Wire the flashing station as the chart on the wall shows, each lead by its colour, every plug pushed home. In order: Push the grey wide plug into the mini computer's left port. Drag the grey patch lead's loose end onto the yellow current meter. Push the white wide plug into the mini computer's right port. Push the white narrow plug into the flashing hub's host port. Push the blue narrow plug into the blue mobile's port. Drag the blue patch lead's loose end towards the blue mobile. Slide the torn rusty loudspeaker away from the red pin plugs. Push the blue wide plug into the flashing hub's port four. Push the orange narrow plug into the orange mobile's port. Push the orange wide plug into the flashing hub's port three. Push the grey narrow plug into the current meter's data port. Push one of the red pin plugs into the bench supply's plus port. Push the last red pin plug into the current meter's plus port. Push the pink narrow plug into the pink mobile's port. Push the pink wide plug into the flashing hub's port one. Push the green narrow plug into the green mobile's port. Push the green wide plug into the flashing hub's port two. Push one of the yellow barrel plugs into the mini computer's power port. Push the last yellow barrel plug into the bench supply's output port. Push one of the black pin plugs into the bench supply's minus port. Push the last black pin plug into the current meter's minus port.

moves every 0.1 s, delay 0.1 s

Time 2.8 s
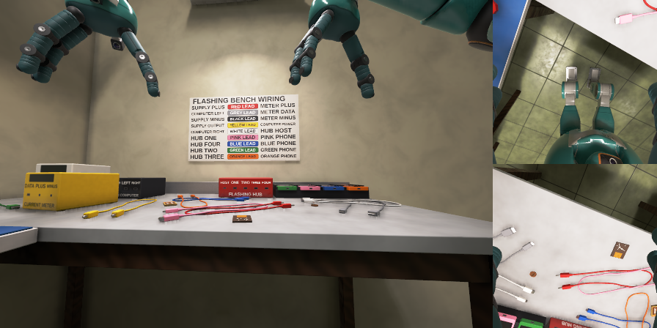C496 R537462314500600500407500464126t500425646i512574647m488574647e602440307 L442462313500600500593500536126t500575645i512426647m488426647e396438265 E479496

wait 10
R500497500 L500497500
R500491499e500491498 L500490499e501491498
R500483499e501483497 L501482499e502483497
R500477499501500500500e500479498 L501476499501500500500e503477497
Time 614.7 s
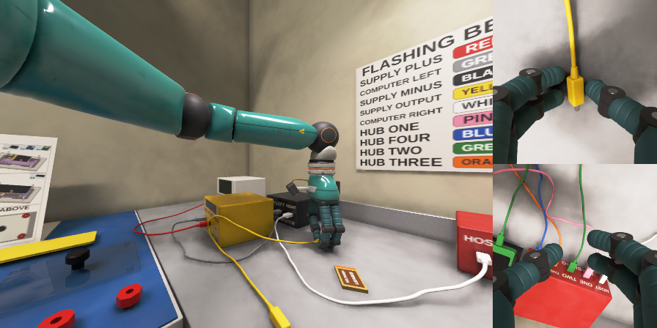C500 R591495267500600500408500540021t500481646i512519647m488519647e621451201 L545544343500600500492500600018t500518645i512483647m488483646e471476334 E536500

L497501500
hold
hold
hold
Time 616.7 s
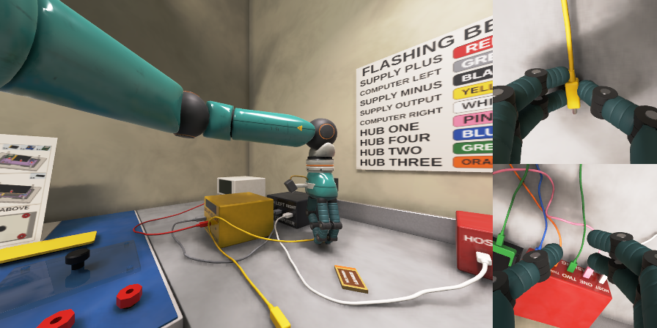C500 R591495267500600500408500540021t500481646i512519647m488519647e621451201 L544542343500600500492500600005t500510643i512488646m488488646e470476334 E536500

L501492500
hold
hold
hold
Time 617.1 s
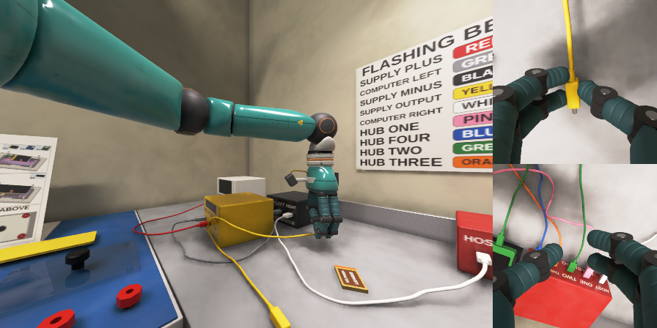C500 R591495267500600500408500540021t500481646i512519647m488519647e621451201 L544539343500600500492500600005t500510643i512488646m488488646e470474334 E536500

L497497504500497500500
L493493508500493500500
L490489512500489500500e492490502
L489486514500487500500
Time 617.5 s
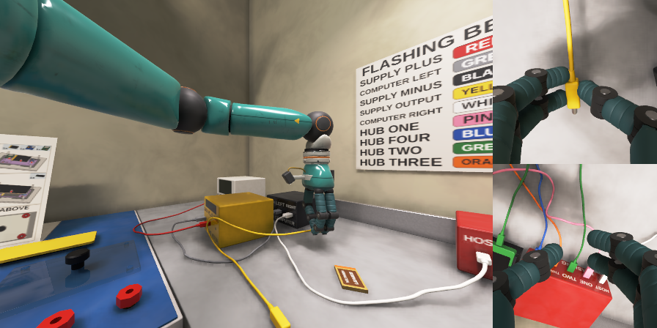C500 R591495267500600500408500540021t500481646i512519647m488519647e621451201 L541536347500600500482500598005t500510643i512488646m488488646e467472335 E536500

L488486515500486500500
L487487515500487500500
L486492514500489500500
L486496515500491500500
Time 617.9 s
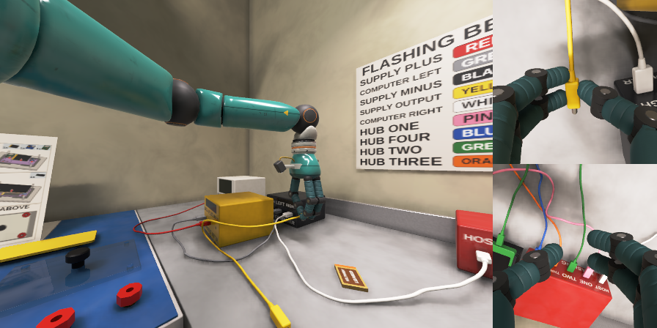C500 R591494267500600500408500540021t500481646i512519647m488519647e622451201 L536531352500600500466500594005t500510643i512488646m488488646e464469336 E536500

L487499516500493500500
L488500517500494500500
L489500517500494500500
L489500516500494500500
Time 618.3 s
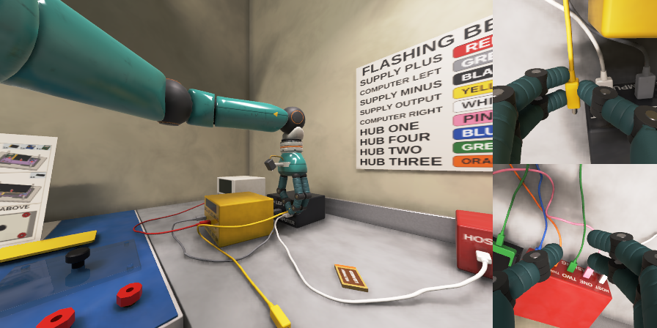C500 R591494267500600500408500540021t500481646i512519647m488519647e622451201 L530530360500600500454500589005t500510643i512488646m488488646e459468336 E536500

L488499516500494500500
L488500516500495500500
L490500514501495500500
L492500510501496501500
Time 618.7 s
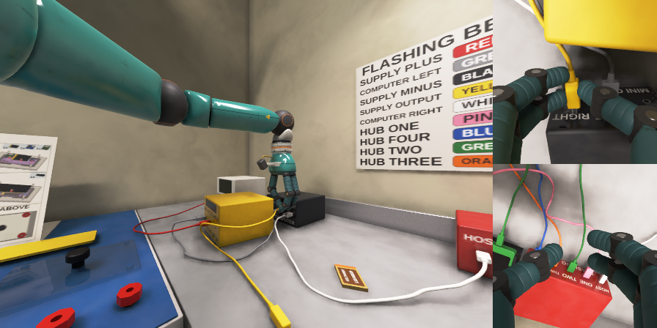C500 R591494267500600500408500540021t500481646i512519647m488519647e622451201 L526530366500600500448500585005t500510643i512488646m488488646e457469336 E536500

L495499506
L499499502500500500500
L500500500
hold
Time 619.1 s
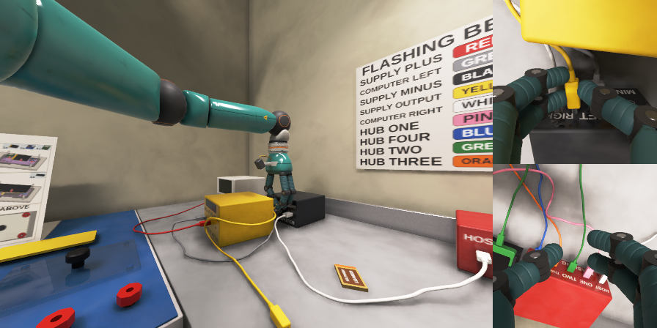C500 R591494267500600500408500540021t500481646i512519647m488519647e622451201 L524530368500600501446499584005t500510643i512488646m488488646e456468336 E536500

hold
L497500503500501500500
L493500507
L490500511499502501500
L488501513499503501500
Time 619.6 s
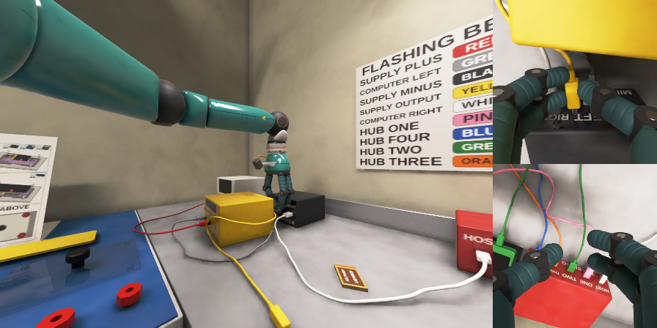C500 R591494267500600500408500540021t500481646i512519647m488519647e621451201 L523530370500600501447499585005t500510643i512488646m488488646e455469337 E536500

L488501513500503500500
L488500513500503500500
L488499513500502501500
L489501512500502501500
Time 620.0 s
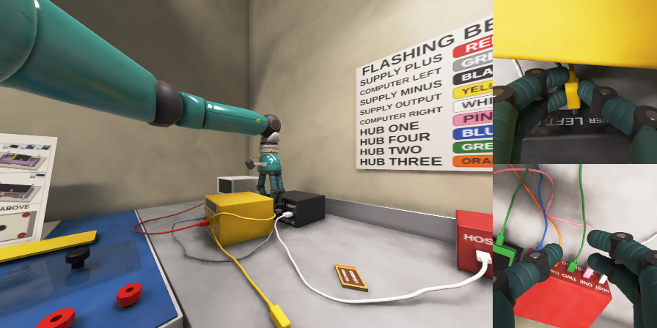C500 R591494267500600500408500540021t500481646i512519647m488519647e621451201 L518530375499600500450500587005t500510643i512488646m488488646e454469337 E536500

L491504509
L494508505
L496510503
L497510502
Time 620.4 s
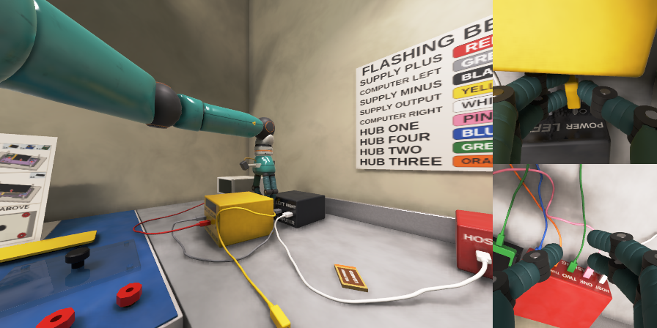C500 R591494267500600500408500540021t500481646i512519647m488519647e621451201 L514532379499600500452500588005t500510643i512488646m488488646e453470337 E536500

L498509502
L499507502
hold
L499501500
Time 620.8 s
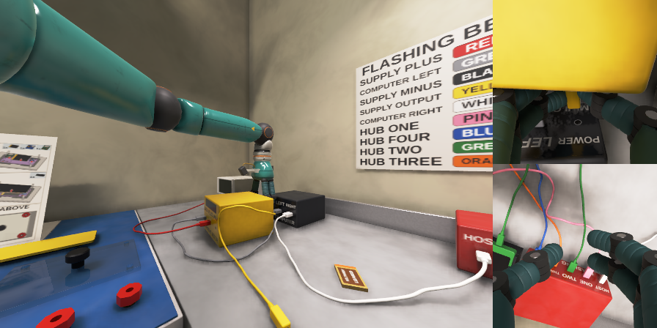C500 R591494267500600500408500540021t500481646i512519647m488519647e621451201 L513536380498600500452500588005t500510643i512488646m488488646e453472337 E536500

hold
hold
hold
L501500502498502499500
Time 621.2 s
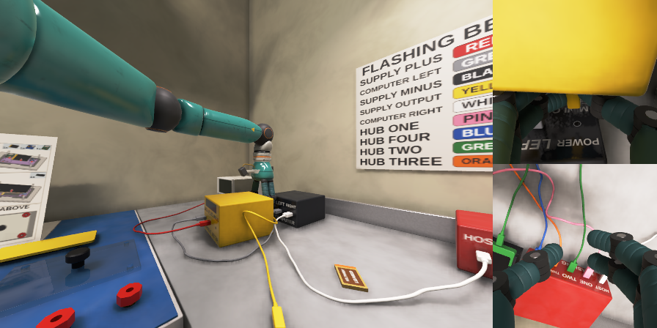C500 R591494267500600500408500540021t500481646i512519647m488519647e621451201 L513536380498600500452500588005t500510643i512488646m488488646e453472337 E536500

L502499504497504498500
L503499504
L503500503499501500500
L503500502
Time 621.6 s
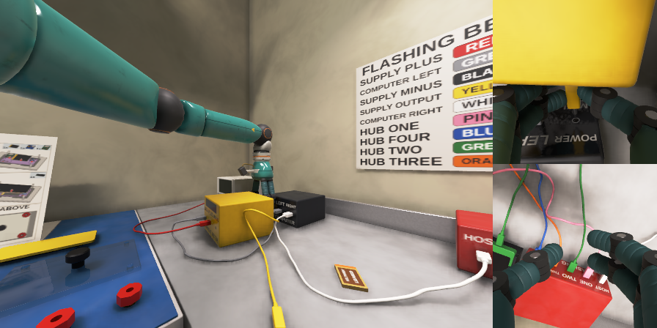C500 R591494267500600500408500540021t500481646i512519647m488519647e622451201 L514536382500600497455503589005t500510643i512488646m488488646e455473337 E536500

hold
hold
hold
L500499501
L501498502
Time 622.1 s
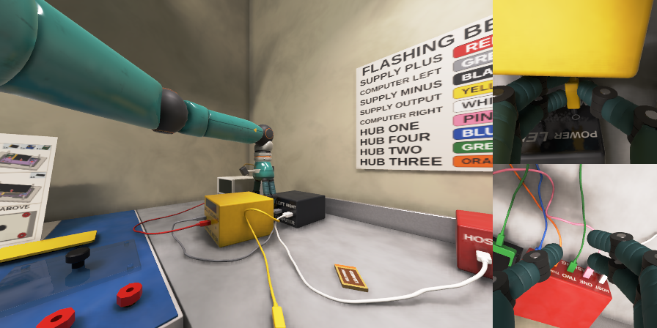C500 R591494267500600500408500540021t500481646i512519647m488519647e622451201 L514536382500600496455503589005t500510643i512488646m488488646e457473337 E536500

L502499502
L503499502
L503499502
L502499502
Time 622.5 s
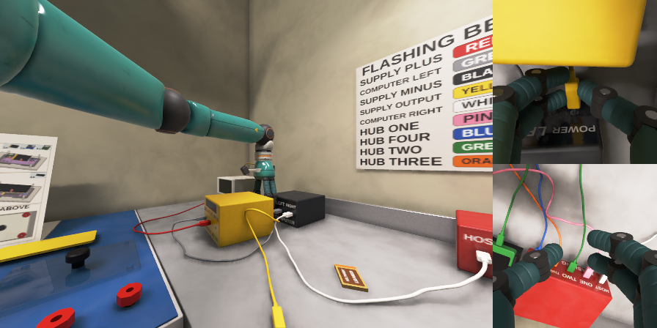C500 R591494267500600500408500540021t500481646i512519647m488519647e622451201 L515535383500600496455503589005t500510643i512488646m488488646e459473336 E536500

L503500502
L504500502
L504499502
L504499503
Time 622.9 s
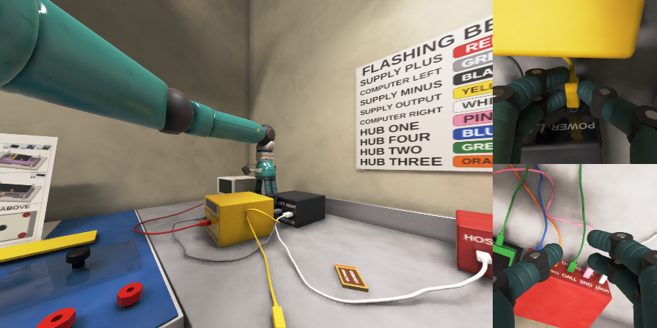C500 R591494267500600500408500540021t500481646i512519647m488519647e622451201 L516535384499600496455503589005t500510643i512488646m488487646e461473336 E536500

L504500503
L505499503
L506499503
L507499504
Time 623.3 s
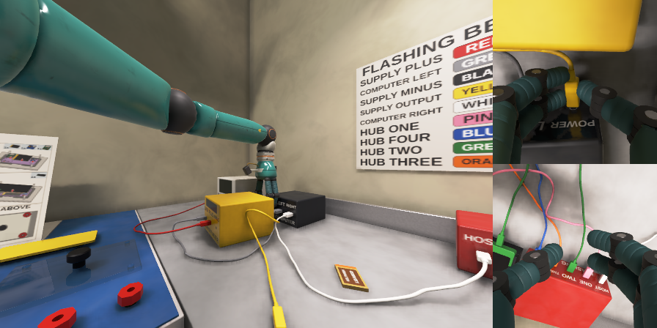C500 R591494267500600500408500540021t500481646i512519647m488519647e622451201 L517535384499600496455503589005t500510643i512488646m488487646e462473336 E536500

hold
hold
hold
hold
hold
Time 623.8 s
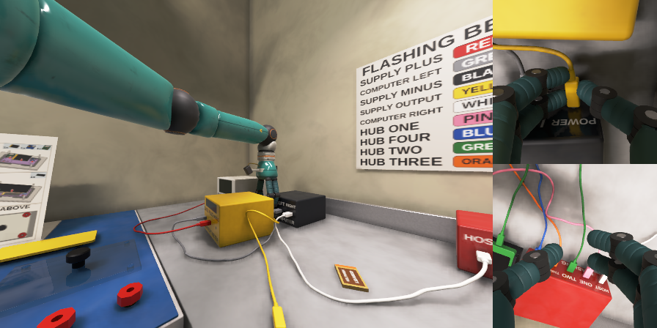C500 R591494267500600500408500540021t500481646i512519647m488519647e622451201 L517535385499600496455503589005t500510643i512488646m488487646e464473336 E536500

L505499501
L505500501
L506500501
hold
hold
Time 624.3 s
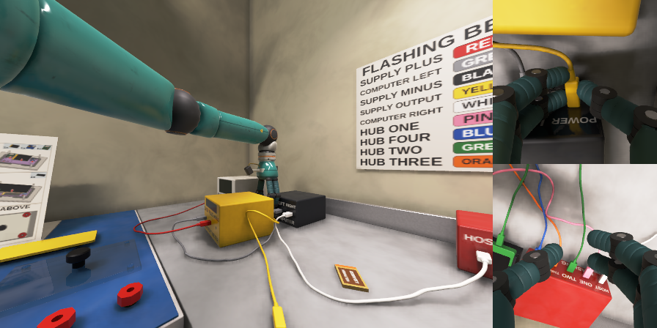C500 R591494267500600500408500540021t500481646i512519647m488519647e622451201 L518535385499600496455503589005t500510643i512488646m488488646e465474336 E536500

L506500501
L507500501
L507500501
hold
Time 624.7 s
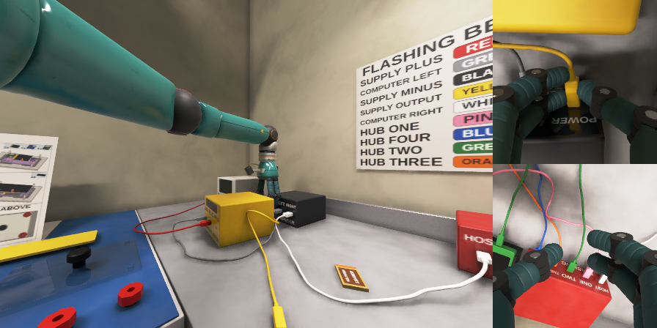C500 R591494267500600500408500540021t500481646i512519647m488519647e622451201 L518536385499600496455503589005t500510643i512488646m488488646e465474336 E536500

hold
L507500502
L508500502
hold
hold
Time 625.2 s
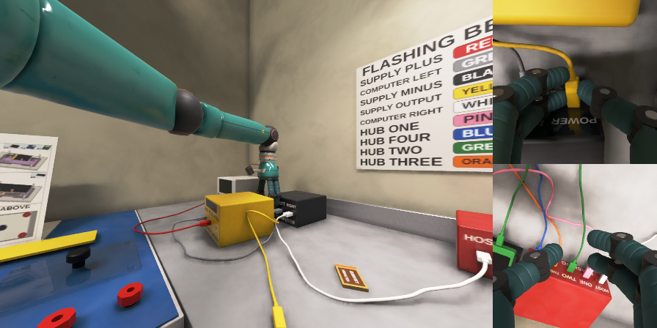C500 R591494267500600500408500540021t500481646i512519647m488519647e622451201 L519536386499600496455503589005t500510643i512488646m488488646e466474336 E536500

hold
L502499499
L500499498
L498499497
L496498496
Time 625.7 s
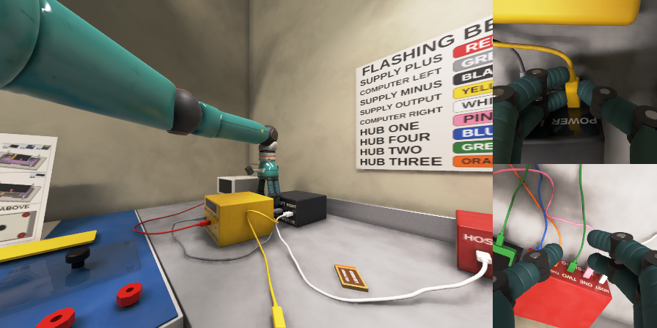C500 R591494267500600500408500540021t500481646i512519647m488519647e622451201 L519536385500600497455503589005t500510643i512488646m488488646e465474336 E536500

L496499497
L496499498
hold
hold
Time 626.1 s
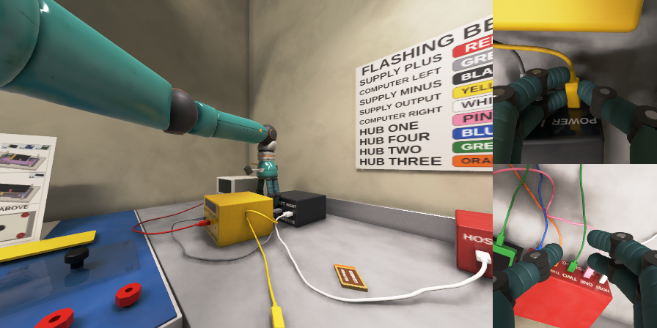C500 R591494267500600500408500540021t500481646i512519647m488519647e621451201 L518535385500600497455503589005t500510643i512488646m488488646e463473336 E536500

L498499499i500513494
L498499500t500491496i500509496m500509496
L499500500t500501500i500501499m500501499
Lt500508502i500495501m500496500
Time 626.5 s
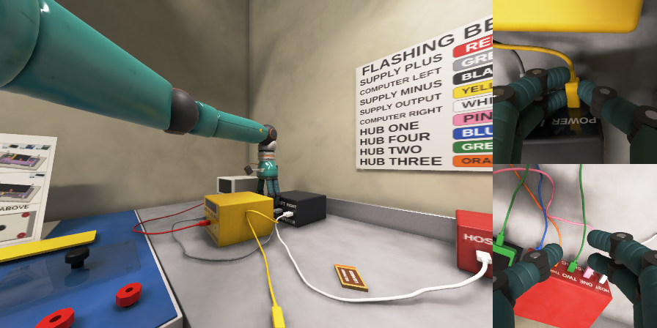C500 R591494267500600500408500540021t500481646i512519647m488519647e621451201 L518535385500600497455503589005t500510643i512488646m488488646e463473336 E536500

Lt500509502i500494501m500495500
Lt500508502i500494501m500495500
Lt500503501i500497500m500497500
Lm500499500
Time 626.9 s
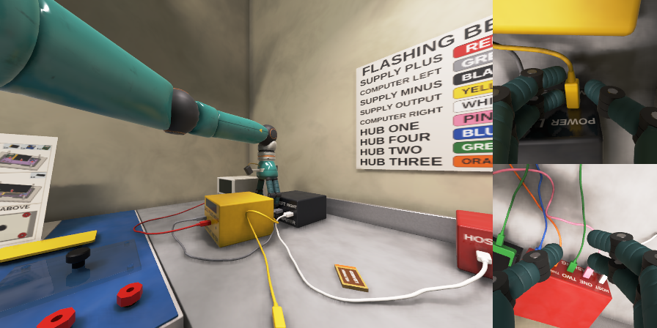C500 R591494267500600500408500540021t500481646i512519647m488519647e622451201 L518535385500600497455503589018t500518645i512483647m488483646e464473336 E536500

L500499500
L500495500
L500489500
L499482500
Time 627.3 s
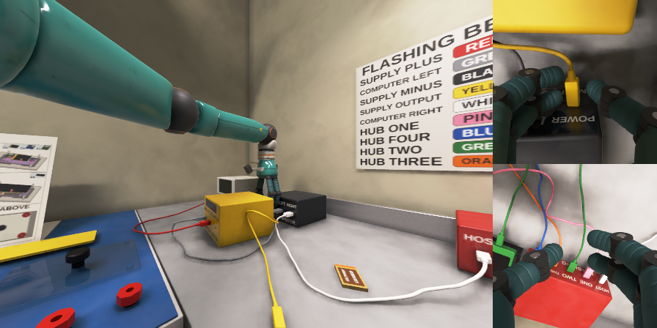C500 R591494267500600500408500540021t500481646i512519647m488519647e622451201 L518533385500600496455503589020t500519646i512482647m488482646e463472336 E536500

L499476499
L498473498
L498472498
L498472498
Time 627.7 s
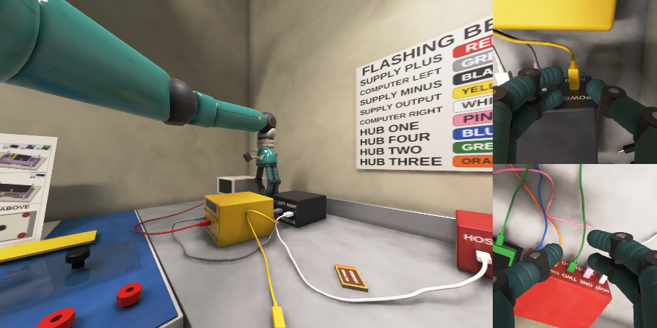C500 R591494267500600500408500540021t500481646i512519647m488519647e622451201 L517523384500600497455503589020t500519646i512482647m488482646e462468336 E536500

L499474497500501500500
L500479491500505500500
L500483483500510500500
L500486478501515500500
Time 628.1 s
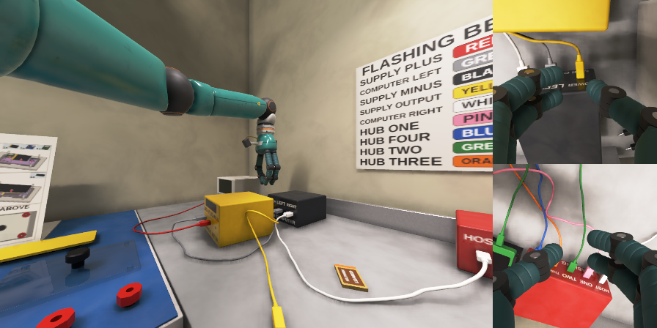C500 R591494267500600500408500540021t500481646i512519647m488519647e621451201 L517513381500600497460503592020t500519646i512482647m488482646e461463335 E536500

L500487475501517500500
L500487475501518500500
L500487475500518499500
L500487474500518499500e486490498
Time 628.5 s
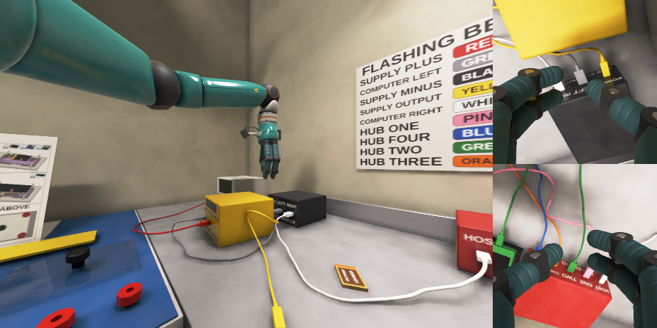C500 R591494267500600500408500540021t500481646i512519647m488519647e622451201 L517507371499600499485501599020t500519646i512482647m488482646e453460335 E536500

L499487473501518500500
L500488473501518500500
L500491474500518500500
L499494475500518500500
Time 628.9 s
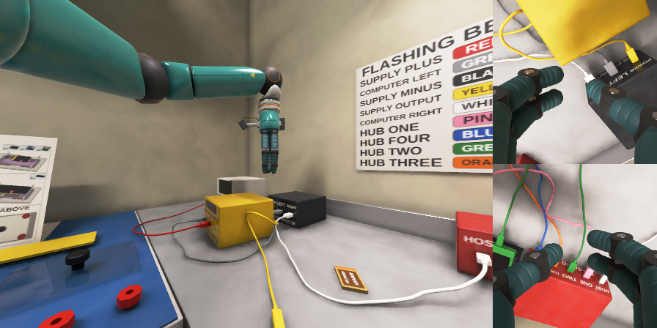C500 R591495267500600500408500540021t500481646i512519647m488519647e621451201 L517502358500600501516499599020t500519646i512482647m488482646e447456334 E536500

L497498475500518500500
L496503475499518500500
L496506476499518500500
L496509477499518500500
